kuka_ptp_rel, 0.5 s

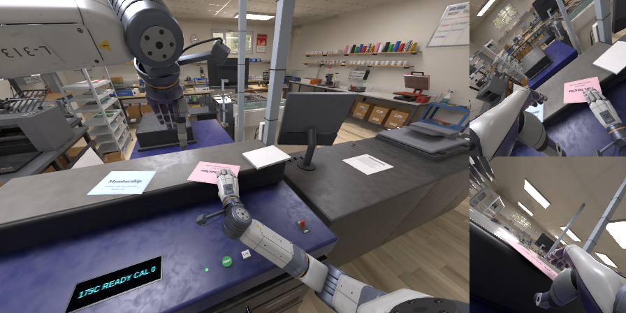R joints 21 24 -38 116 -38 -60 60, 620 -149 -3, 77 -11 -63, 63 -8 78, 72, tips 15 8 125, 21 97 127, 4 93 125, -12 95 122, -28 95 107. L joints 132 14 -95 89 -85 86 -105, 520 -30 287, 0 0 -100, -100 0 0, 96, tips 15 12 123, 21 -106 124, 4 -106 125, -13 -107 122, -28 -104 102. Torso joints 922. Base. Head -20 32. Camera 134 -31 446, 80 -29 -53, -34 -94 0

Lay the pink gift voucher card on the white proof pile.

R: PTP_REL {A1 0.25, A2 -9.54, A3 -2.78, A4 -9.35, A5 -23.00, A6 -5.62, A7 8.48}
R: GRIP(61.1)
R: SET_thumb({thumb_x -0.1, thumb_y 1.5, thumb_z -0.9})
R: SET_index({index_x 0.0, index_y -7.0, index_z -0.8})
R: SET_middle({middle_x 0.0, middle_y -6.4, middle_z 0.0})
R: SET_ring({ring_x 0.0, ring_y -7.3, ring_z 0.0})
R: SET_little({little_x 0.1, little_y -8.6, little_z 1.4})
L: PTP_REL {A1 -0.03, A2 -0.03, A3 -0.01, A4 -0.08, A5 0.00, A6 -0.01, A7 -0.06}
